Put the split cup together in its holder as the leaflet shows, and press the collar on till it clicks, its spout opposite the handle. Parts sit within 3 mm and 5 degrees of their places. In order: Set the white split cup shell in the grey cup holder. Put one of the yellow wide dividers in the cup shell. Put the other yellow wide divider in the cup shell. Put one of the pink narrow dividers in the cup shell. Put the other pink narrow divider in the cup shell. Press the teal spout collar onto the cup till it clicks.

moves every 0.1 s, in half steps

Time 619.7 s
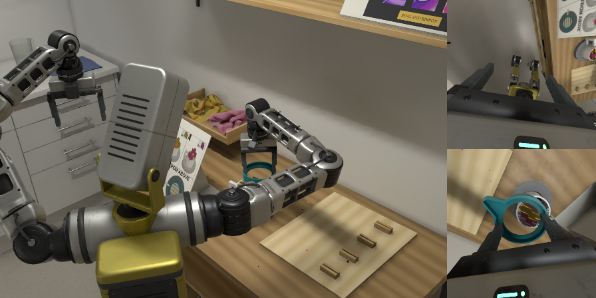C530 R517714582501600500400501500081e557676525 L396645548500600500598500517110e352624502

R462526519501476502500
R486530508
R498520501
R500508500
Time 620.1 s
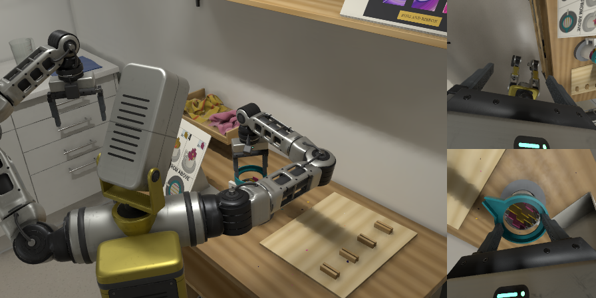C530 R512719584500600500401500489081e555678528 L396645548500600500598500517110e352624502

hold
hold
R497506502500502500500
R496514505
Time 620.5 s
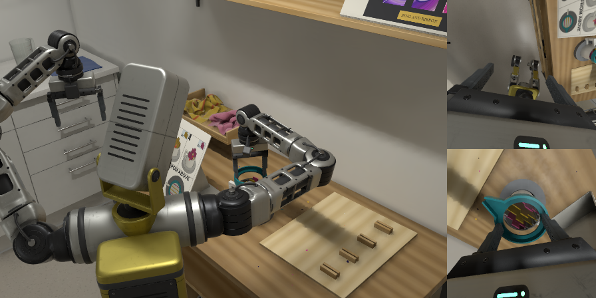C530 R511721585500600500400500490081e555679528 L396645548500600500598500517110e352624502

R498522504
R501526502
R500522500
R500516500
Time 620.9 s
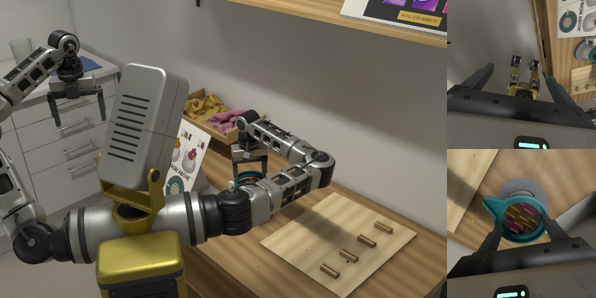C530 R511726585500600500400500490081e554680528 L396645548500600500598500517110e352624502

R500512500
R500512500
R500514500
R500516500
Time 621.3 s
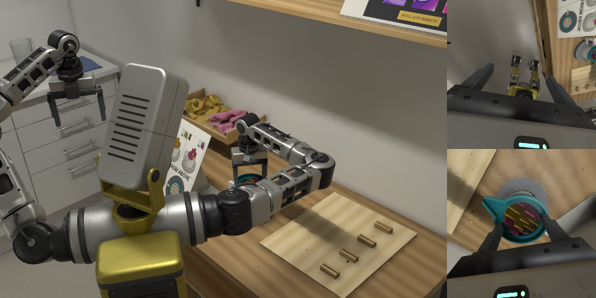C530 R511728585500600500400500490081e555681528 L396645548500600500598500517110e352624502

R501516502
R501518502
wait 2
R500510500
R498500501
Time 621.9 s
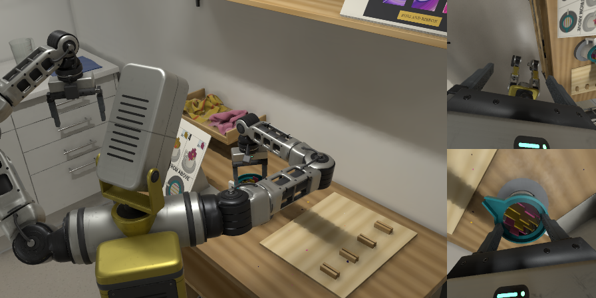C530 R511728585500600500400500490081e555681528 L396645548500600500598500517110e352624502

R498492501
R498486501
R498486501
R500492500
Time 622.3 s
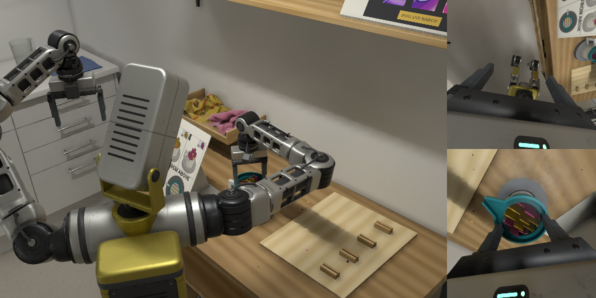C530 R511726585500600500400500490081e554681528 L396645548500600500598500517110e352624502

hold
hold
hold
R500502500
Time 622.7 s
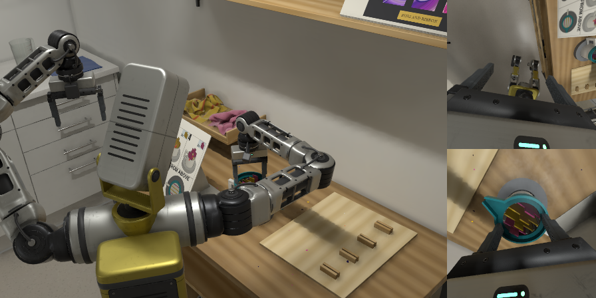C530 R511726585500600500400500490081e554681528 L396645548500600500598500517110e352624502

R500508500
R500508500
R500506500
hold
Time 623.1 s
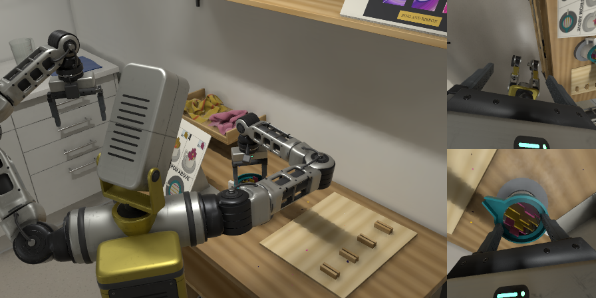C530 R511728585500600500400500490081e555681528 L396645548500600500598500517110e352624502

hold
R500500500500502500490
hold
R500500500500500500500
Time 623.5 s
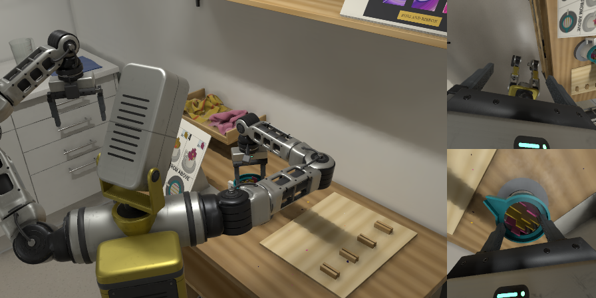C530 R511728585500600500400500491071e555681528 L396645548500600500598500517110e352624502

hold
hold
R500498500
R500490500
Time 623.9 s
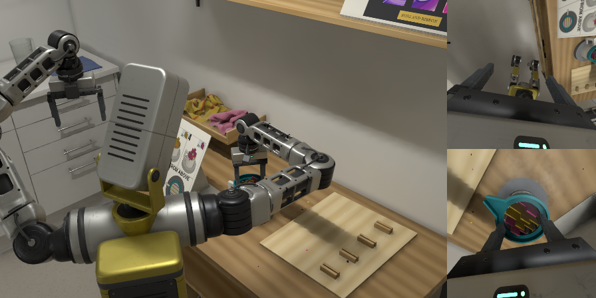C530 R511728585500600500400500491071e554681528 L396645548500600500598500517110e352624502

R500476500500500500504
R500454500500500500510
R500428500
R500414500500500500521e492468510 Le502500499
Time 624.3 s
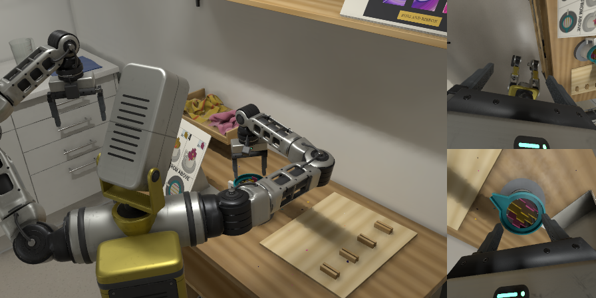C530 R511720585500600500400500491081e554678529 L396645548500600500598500517110e352624502

R501412497
R501426497500500500508
R500448500
R500472500e497482502
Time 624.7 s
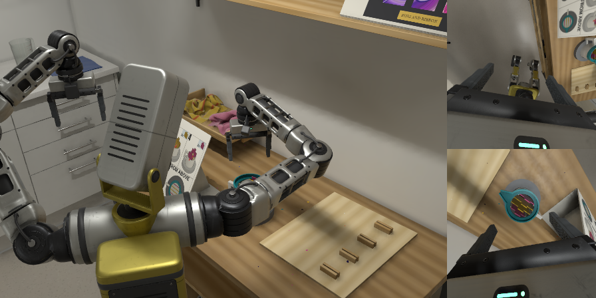C530 R511702585500600500400500491110e552673531 L396645548500600500598500517110e352624502

R500488500
R500498500
hold
hold
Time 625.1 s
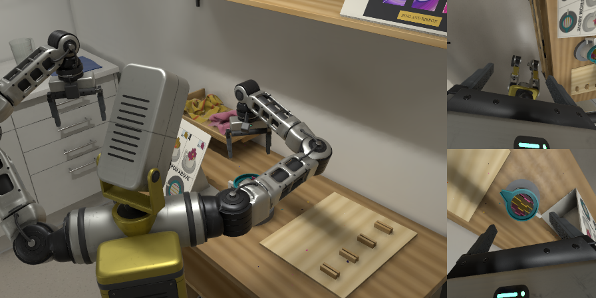C530 R511700585500600500400500491110e552671531 L396645548500600500598500517110e352624502

hold
hold
hold
hold
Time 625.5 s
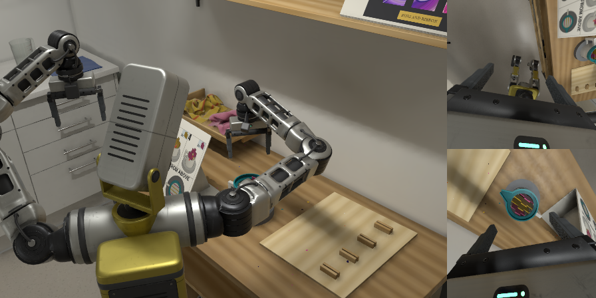C530 R511700585500600500400500491110e552671531 L396645548500600500598500517110e352624502

hold
